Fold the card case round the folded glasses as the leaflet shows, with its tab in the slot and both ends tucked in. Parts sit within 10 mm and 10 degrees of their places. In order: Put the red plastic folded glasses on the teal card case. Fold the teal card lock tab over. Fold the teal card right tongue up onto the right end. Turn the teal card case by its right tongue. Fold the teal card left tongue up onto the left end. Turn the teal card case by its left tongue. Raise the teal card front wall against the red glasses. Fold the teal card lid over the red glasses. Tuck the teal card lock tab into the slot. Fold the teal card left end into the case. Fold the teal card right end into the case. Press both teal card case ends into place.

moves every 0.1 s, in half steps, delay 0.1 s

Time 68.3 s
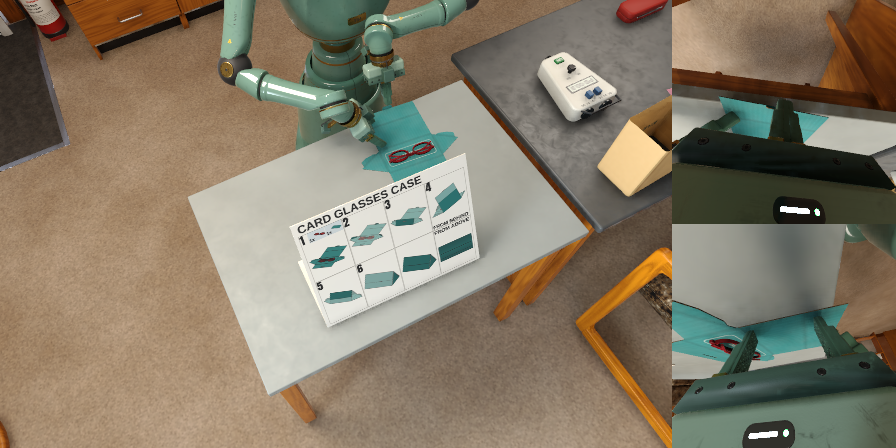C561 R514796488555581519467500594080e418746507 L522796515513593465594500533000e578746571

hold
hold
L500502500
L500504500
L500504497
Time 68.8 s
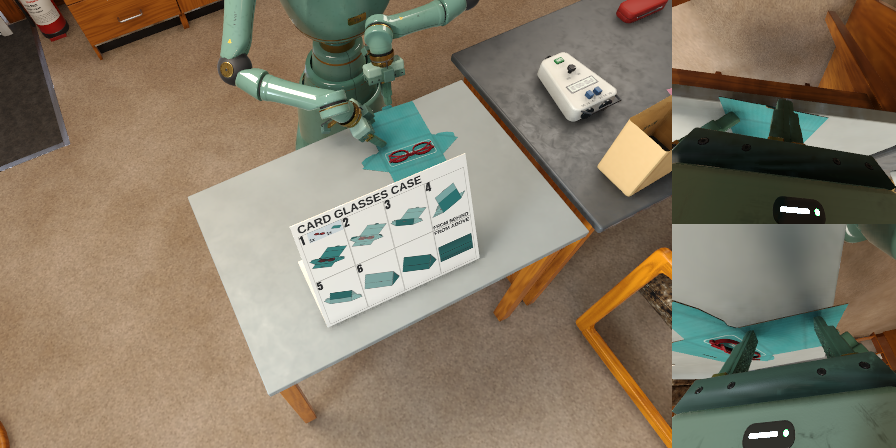C561 R514796488555581519467500594080e418746507 L522796515513593465594500533000e578746571

L500506494
L501506493
R500508503 L501506490
L504506487
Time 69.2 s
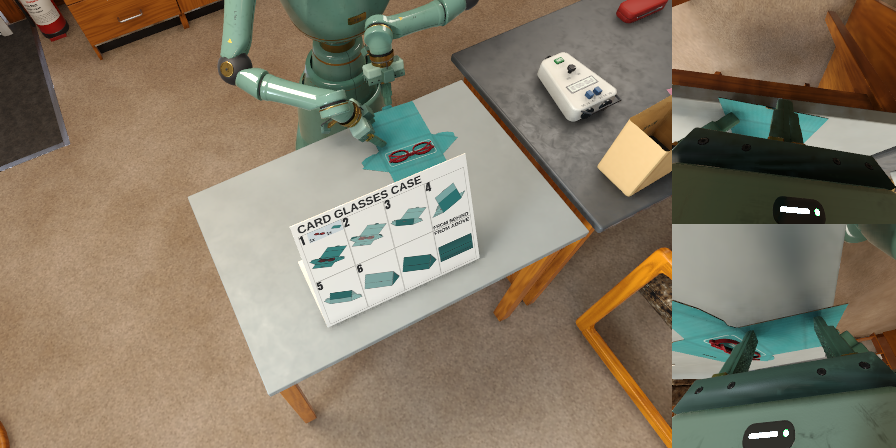C561 R514796488555581519467500594079e418746507 L522796515513593465594500534000e578746571

L504506487
L501508490
L500510494501500501500
hold
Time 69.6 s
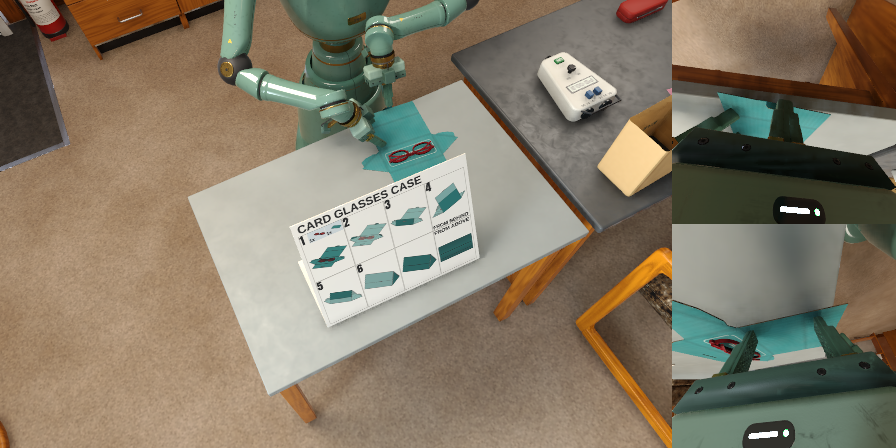C561 R514796488555582519467500594079e418746507 L523796513513592464594500534000e578745570

hold
L499504501
hold
hold
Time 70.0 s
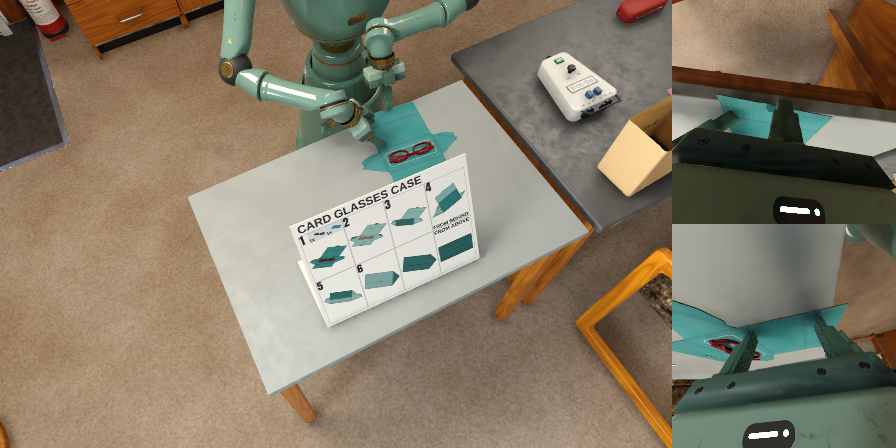C561 R514796488555581519467500594079e418746507 L523797513513593465594500534000e578746570

hold
L500500500
L500498503
L500496503
L500496503
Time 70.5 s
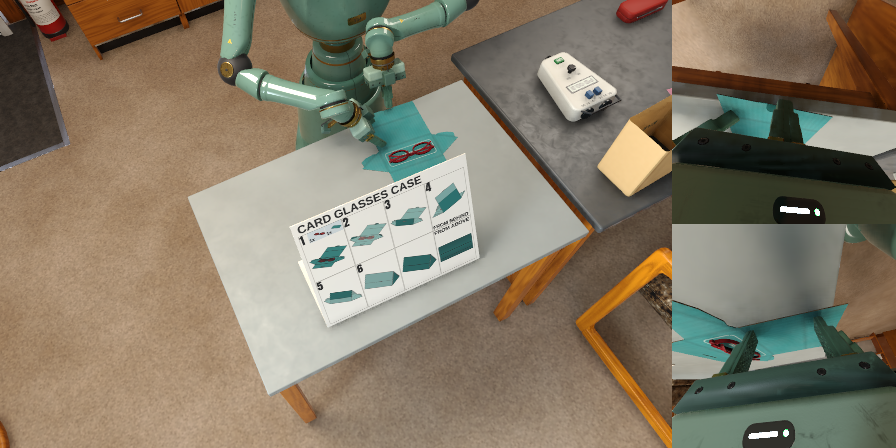C561 R514796488555581519467500594079e418746507 L523797514513593465594500534000e578746570

L500496506e504496498
L499496507
hold
L500500503
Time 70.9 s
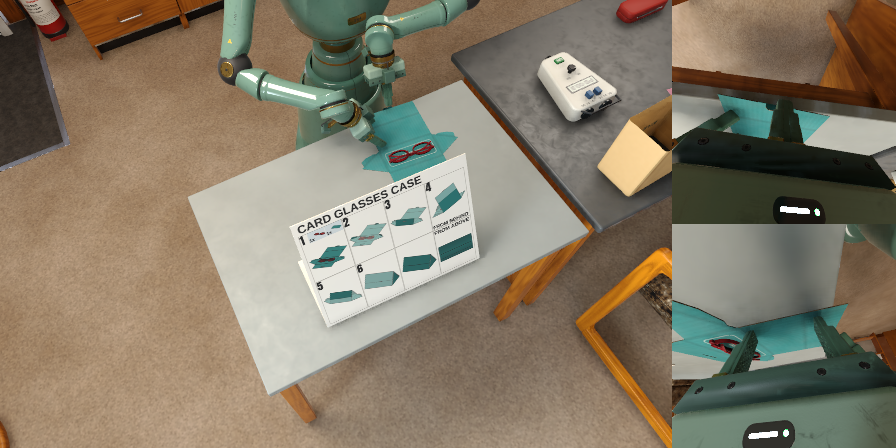C561 R514796488555582519467500594079e418745507 L523796515512593465594500534000e578745570

hold
hold
hold
hold
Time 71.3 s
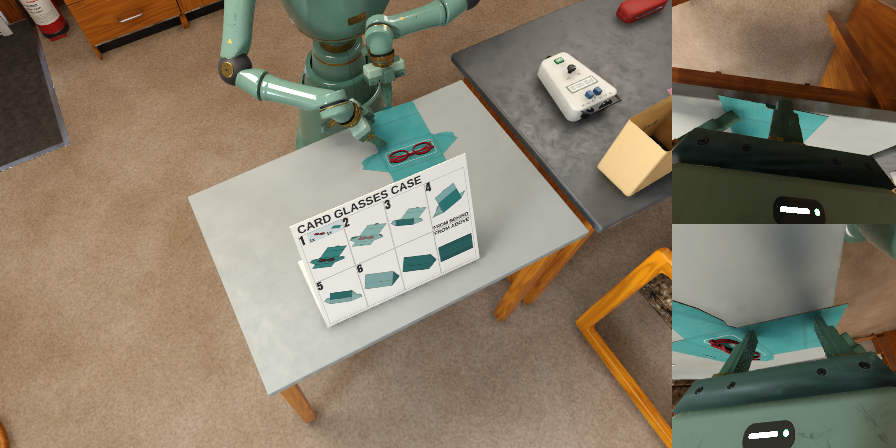C561 R514796488555581519467500594079e418745507 L523796515513593465594500534000e578745570

L501498501
L500494503
L500492503
L500490503
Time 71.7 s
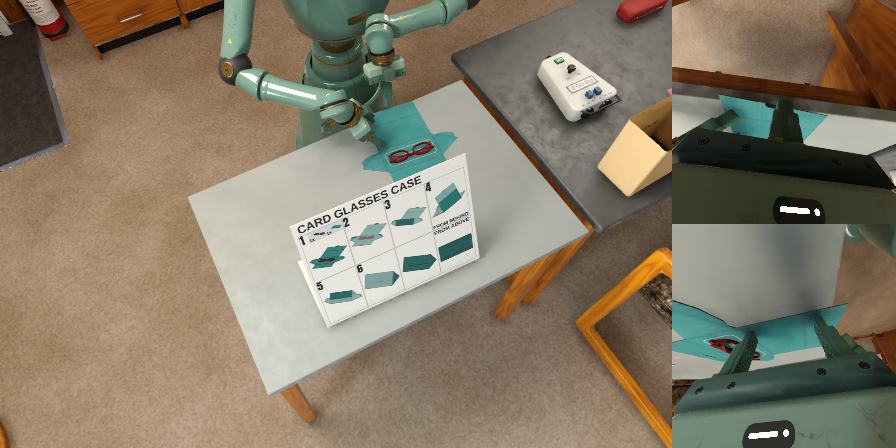C561 R514796488555581519467500594079e418745507 L523795515513593465594500534000e578745571

L500490503
L500492503
L500494503
L499494501
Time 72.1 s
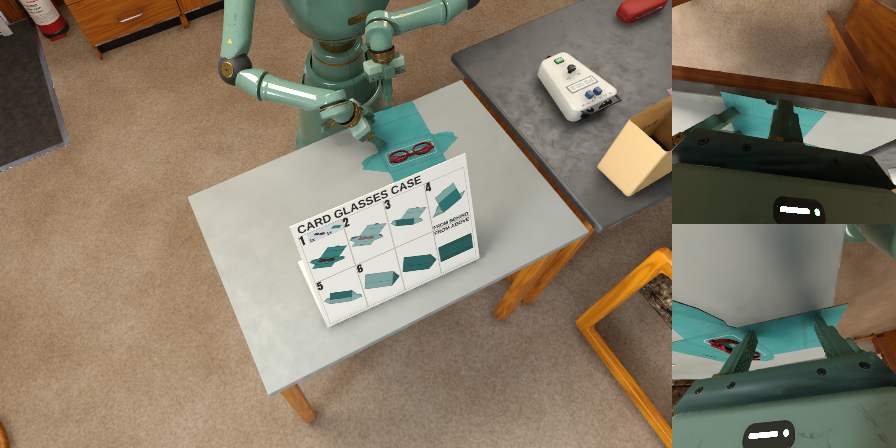C561 R514796488555581519467500594079e418745507 L523793516513593465594500534000e579745571

hold
hold
hold
L500504500
L500506500
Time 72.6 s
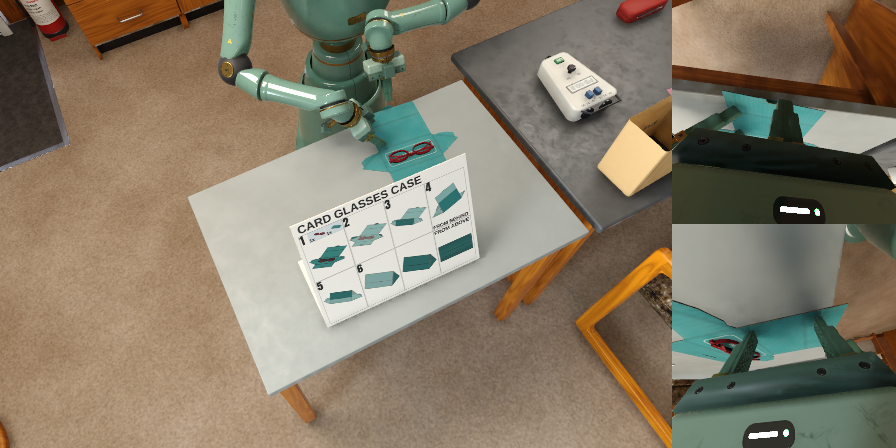C561 R514796488555581519467500594079e418745507 L522793516513593465594500534000e578745571

L499510499
L500514497
L500514497
L500512497
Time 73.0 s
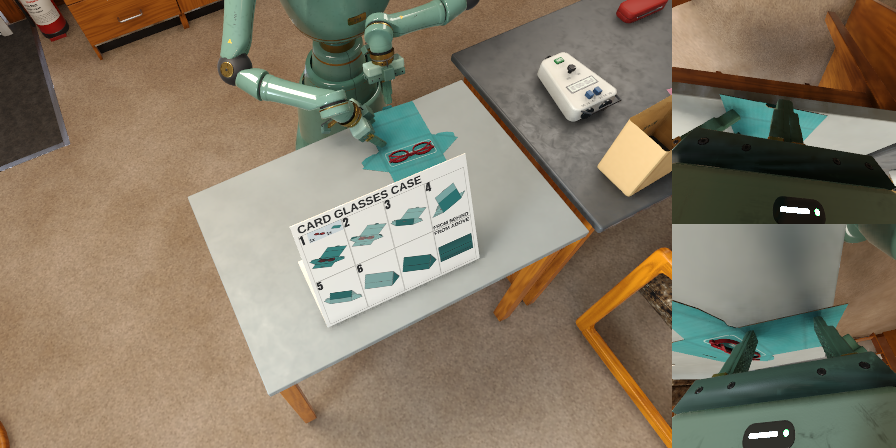C561 R514796488555581519467500594079e418745507 L522796515513593465594500534000e578746571

L500506494
L501504493
L500504492
L500506492
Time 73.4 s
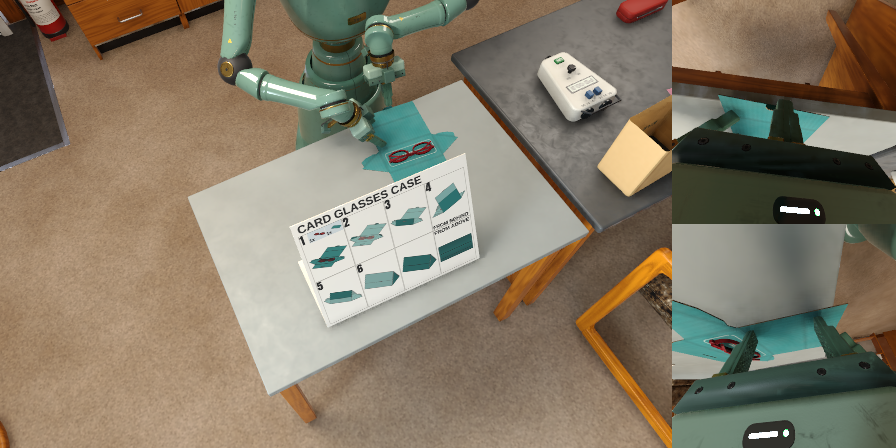C561 R514796488555582519467500594079e418745507 L523796514513593464594500534000e578745570

L501508493
L501506496
L501502496
L503502494
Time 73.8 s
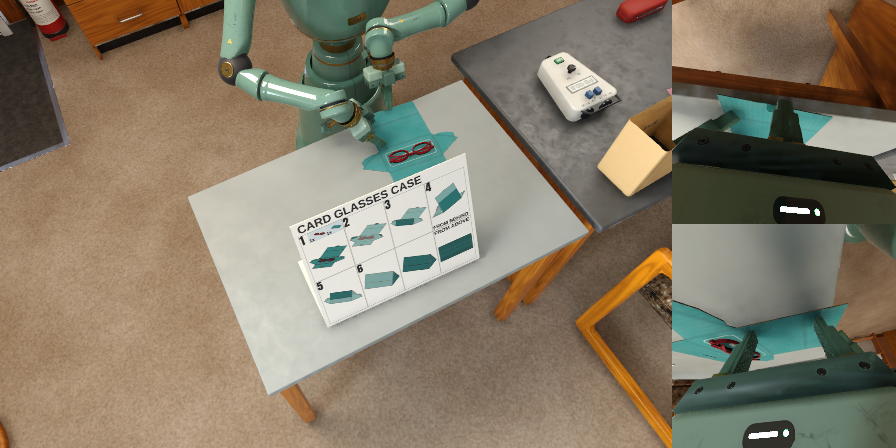C561 R514796488555582519467500594079e418746507 L523797513513593465594500534000e578745570

hold
hold
hold
hold
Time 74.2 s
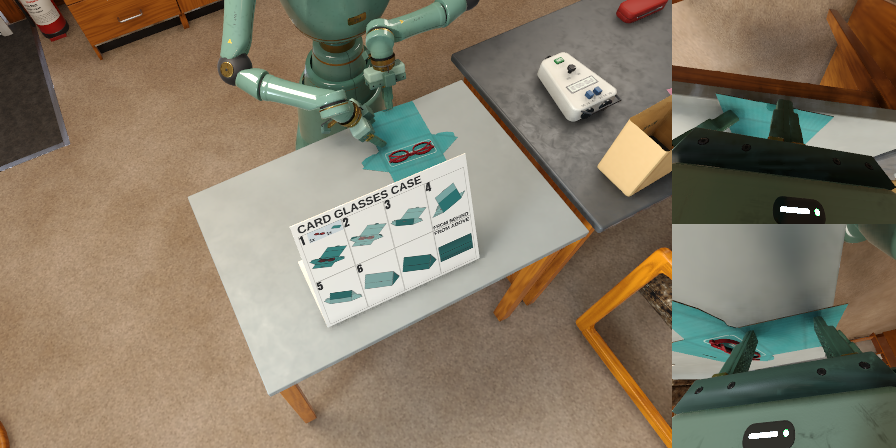C561 R514796488555581519467500594079e418746507 L523797513513593465594500534000e578745570

hold
hold
hold
hold
hold
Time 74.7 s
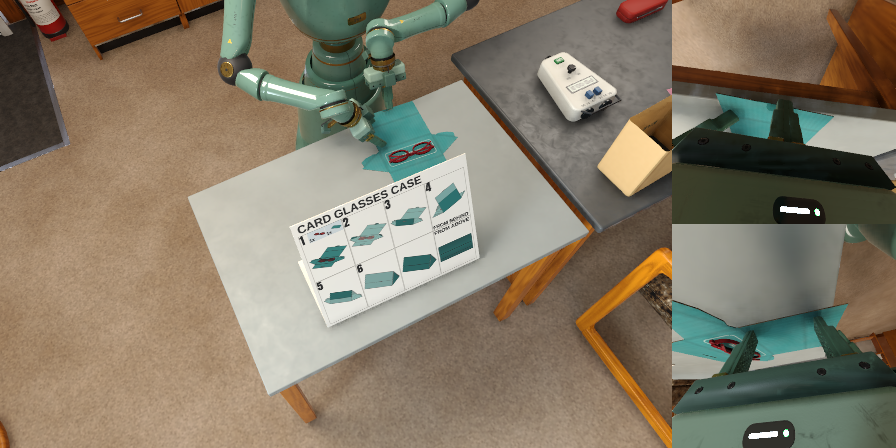C561 R514796488555581519467500594079e418746507 L523797513513593465594500534000e578745570

hold
L500498500
L500494503
L500492506
L500490508
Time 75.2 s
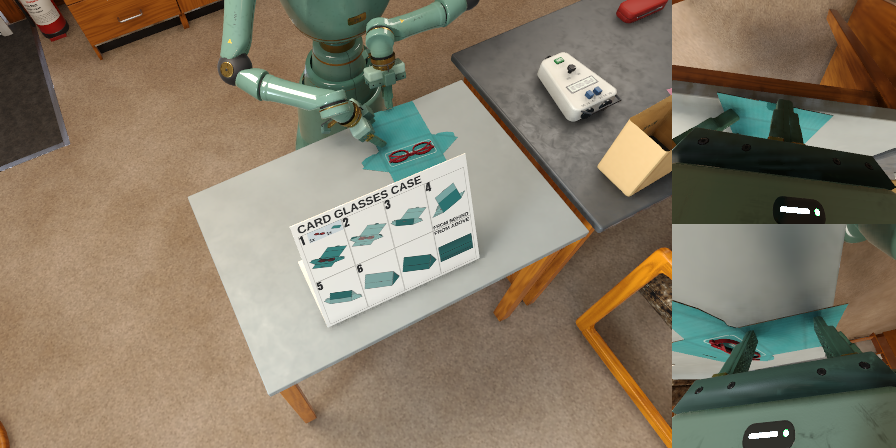C561 R514796488555581519467500594079e418746507 L523796513513593465594500534000e578745570

L502486507
L502484507e506496497
L500486506
L500490506
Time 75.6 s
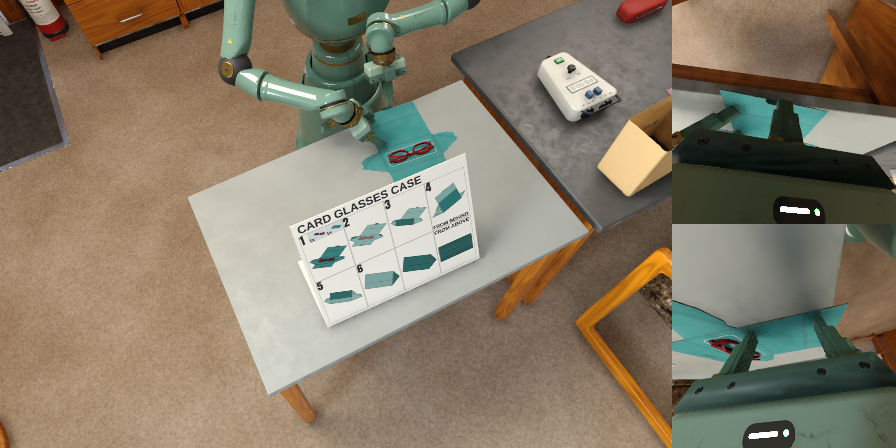C561 R514796488555581519467500594079e418746507 L523793515512593465594500534000e579745570

L500492506
hold
hold
hold
R499504501 L507496501
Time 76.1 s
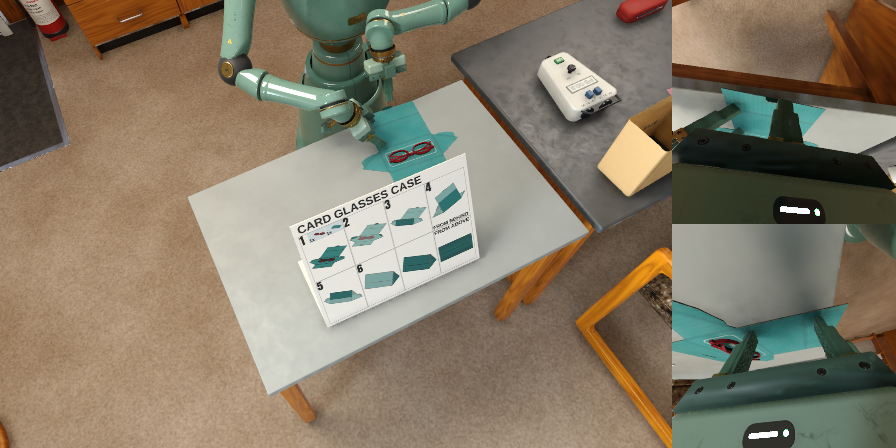C561 R514796488555581519467500594079e418746507 L523792516513593465594500534000e579745570

R500502503 L513492504
R500498503 L521486507
R500492503499498501495 L526482508
R499484501 L527480509
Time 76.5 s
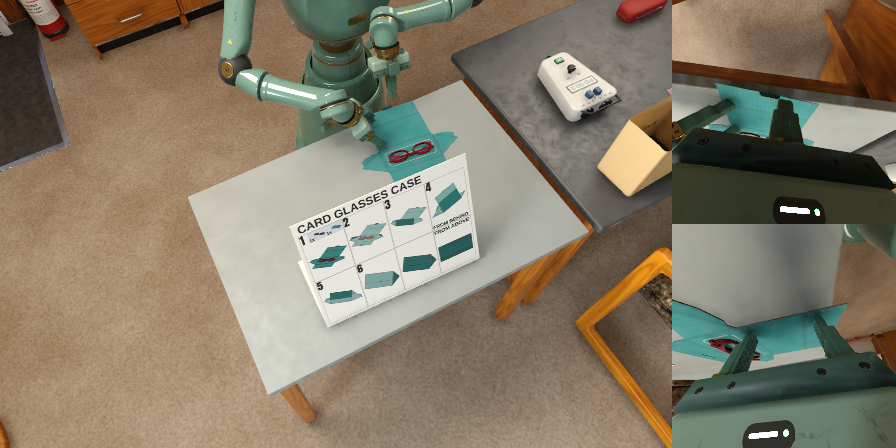C561 R514795488554582519466501594074e418745507 L528789517512593465594500534000e583744572

R497482506500500500495 L527478509
R496480510 L527478509
R496480510500500500495 L526482511
R497484509 L519486507
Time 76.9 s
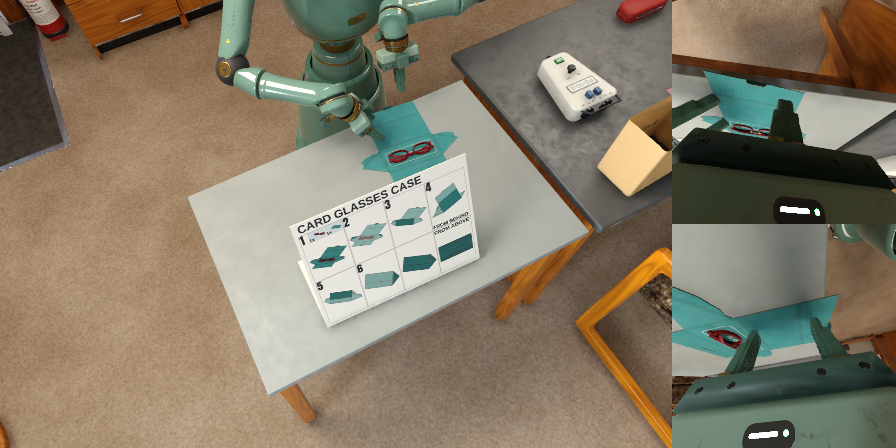C561 R513791489554582519466501594064e416744506 L533785519512593465594500534000e588742575

R500488506500500500495 L510490504
L506496503
R499498501500500500495
hold
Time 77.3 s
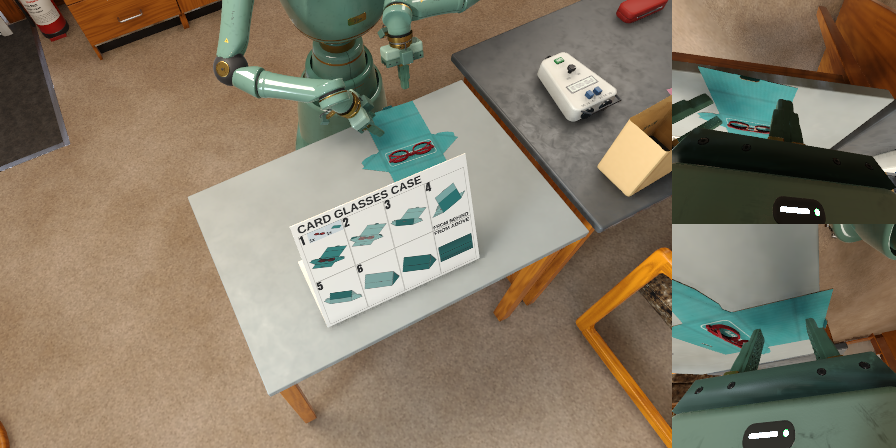C561 R513789490554582519466501594054e416744506 L535784519512593465594500534000e589741576

R500500500500500500495
R500500500
R500498500500500500495
hold
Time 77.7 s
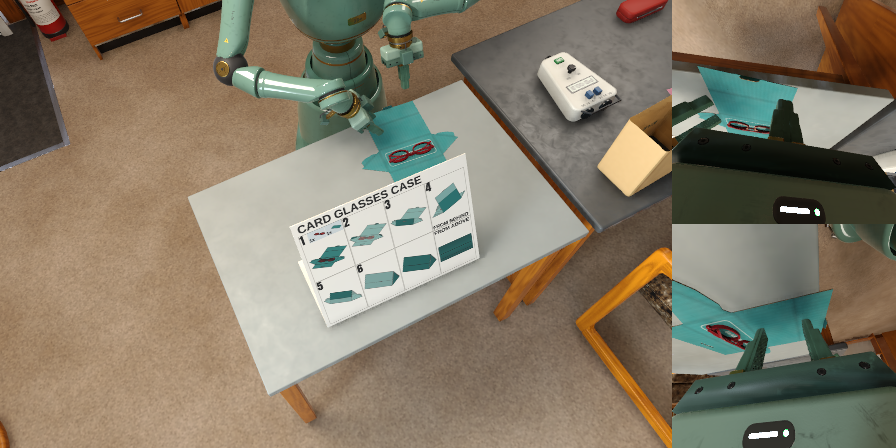C561 R513789490554582519466501594044e416744506 L535784519513593465594500534000e589741576

R500500500500500500496
R501504499 L493504499501500501500
R503506494 L484510496504500501500
R504510487 L476516496507500501500
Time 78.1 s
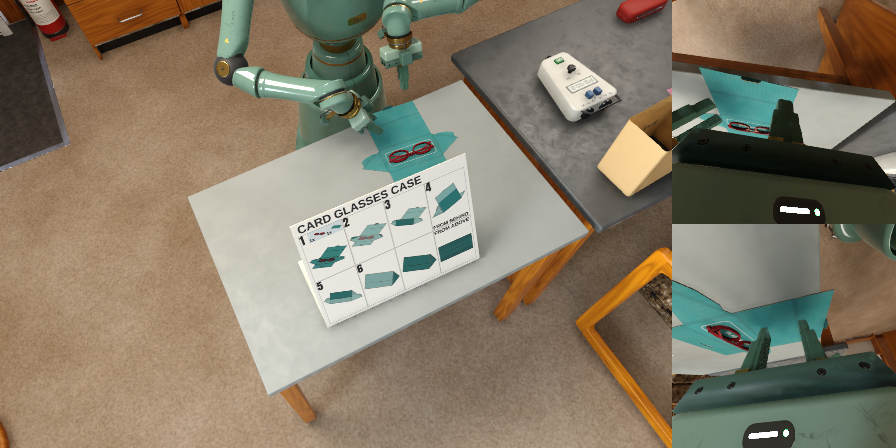C561 R513790489554582519466501594040e416744505 L533785519512594467594500534000e588742575

R505512483 L469518495509500503500e477506478
R508512483 L466520495509500503500
R507512484500500500500 L467520494509500503500
R504512490 L466520495510500504500
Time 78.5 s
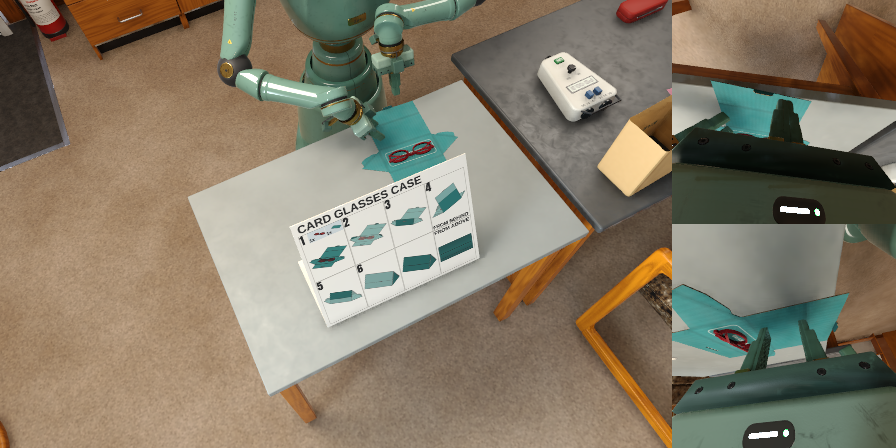C561 R515793486554582519466500594040e419744505 L526789517511596473594499534000e582743570

R501510496 L466520495509500505500
R499508499 L476518496506500503500
R497508500 L489516497
R499508501 L494516497
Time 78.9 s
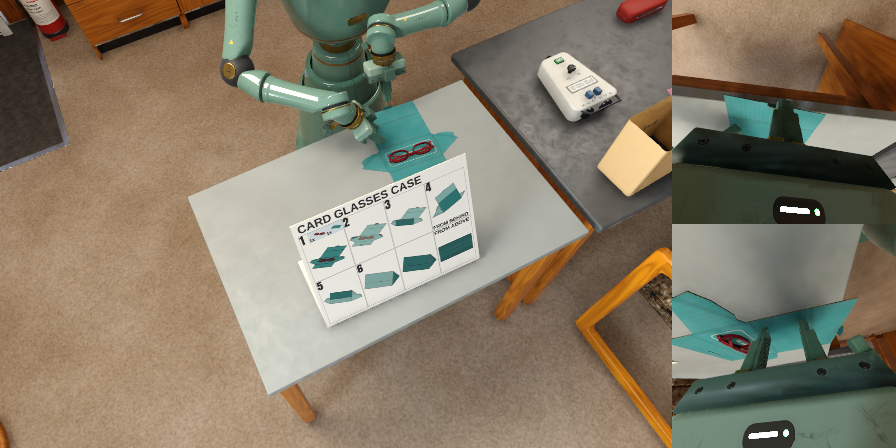C561 R515795485554582519466500594040e420745505 L521794516509597477594499534000e577745568

R499508501 L500516497
R499506501 L501512499
R500506500 L501508499
hold
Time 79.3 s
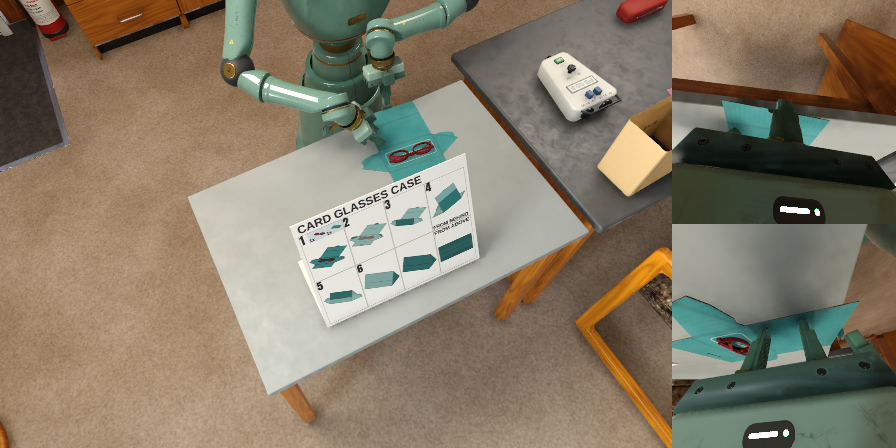C561 R515796485554582519466500594040e420745505 L521796516509597477594500534000e577745568

L500500500501500501500
hold
hold
L501500499
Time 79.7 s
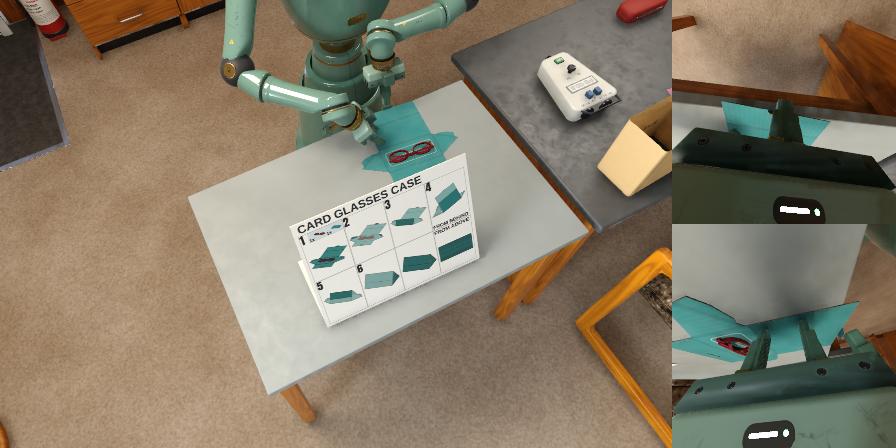C561 R515796485554582519466500594040e420745505 L521796516508597478594500534000e577745568

L503500497
L503500494
L504500493
L503500491
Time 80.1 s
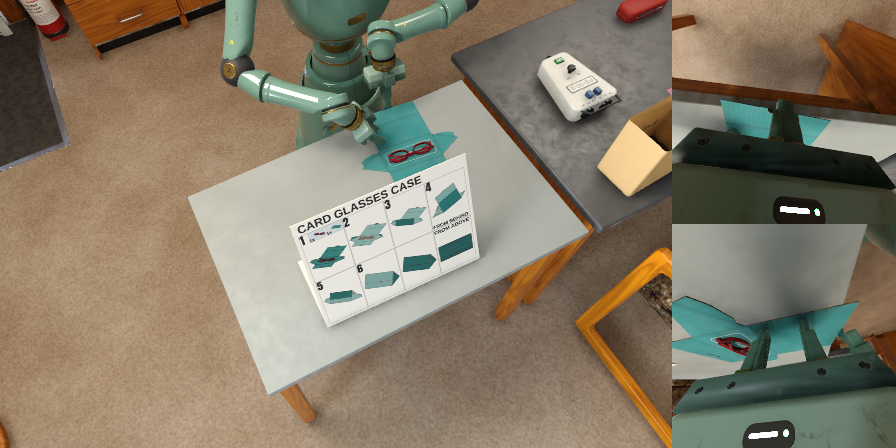C561 R515796485554582519466500594040e420745505 L522796515508597478594500534000e577745568

L501500493
L501500493
hold
L501502496
